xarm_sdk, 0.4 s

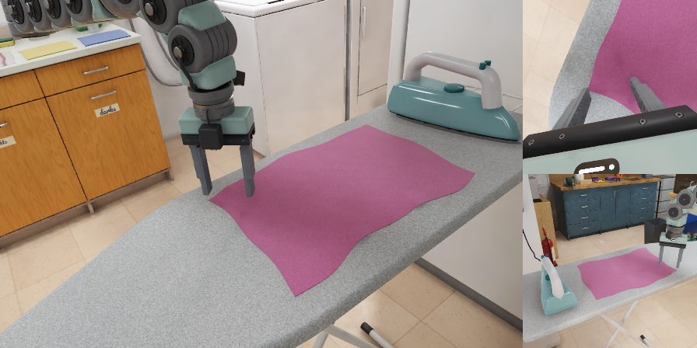R 721 -120 911, 0 0 -100, 86 50 0, 68. Base. Camera 1180 -491 1302, -60 60 -54, 75 66 -10
arm.set_servo_cartesian([721.0, -119.8, 910.9, -180.0, 0.0, 120.3])
arm.set_gripper_position(525)
base.move(0.0, 0.0, 0.0)

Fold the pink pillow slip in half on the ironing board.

arm.set_servo_cartesian([720.6, -119.5, 888.8, -180.2, 0.1, 120.3])
